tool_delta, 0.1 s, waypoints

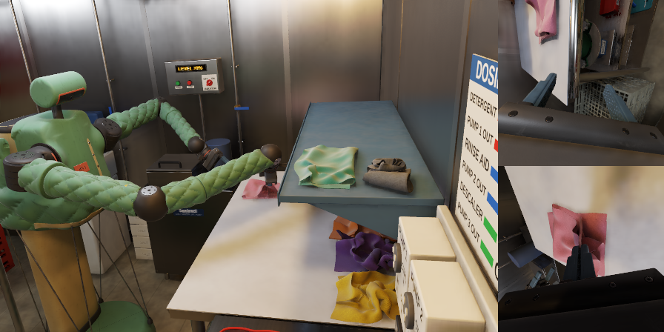R 37 674 1620, -4 80 60, 5 60 -80, 2. L -166 717 1904, 70 62 -35, -55 79 28, 80. Base. Camera 1646, -3 34 94, 100 8 0

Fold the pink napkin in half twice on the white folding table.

R511519515503500500503 L500500500 B499500500
